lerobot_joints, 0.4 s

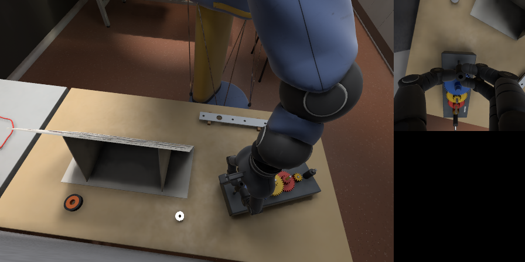R joints -16 122 -29 98 -41 26 -35, 487 -851 950, -3 3 -100, -76 64 4, 7, tips 0 -17 159, 15 13 160, -15 13 160. Torso joints 721. Base. Camera 465 -1059 1472, -29 45 -85, 80 59 4
{"j1.pos": -16.4, "j2.pos": 122.2, "j3.pos": -29.2, "j4.pos": 97.9, "j5.pos": -40.6, "j6.pos": 26.3, "j7.pos": -34.7, "grip.pos": 5, "thumb_x.pos": 0.0, "thumb_y.pos": -16.8, "thumb_z.pos": 158.8, "index_x.pos": 15.2, "index_y.pos": 13.1, "index_z.pos": 160.3, "middle_x.pos": -15.2, "middle_y.pos": 12.7, "middle_z.pos": 159.9, "t1.pos": 721.3, "forward.pos": 0.0, "left.pos": 0.0, "turn_left.pos": 0.0}

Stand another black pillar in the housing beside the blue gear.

{"j1.pos": -17.1, "j2.pos": 121.5, "j3.pos": -28.9, "j4.pos": 97.6, "j5.pos": -40.3, "j6.pos": 25.7, "j7.pos": -34.7, "grip.pos": 0, "thumb_x.pos": 0.0, "thumb_y.pos": -14.1, "thumb_z.pos": 157.3, "index_x.pos": 15.2, "index_y.pos": 10.4, "index_z.pos": 158.8, "middle_x.pos": -15.2, "middle_y.pos": 9.9, "middle_z.pos": 158.4, "t1.pos": 721.3, "forward.pos": 0.0, "left.pos": 0.0, "turn_left.pos": 0.0}
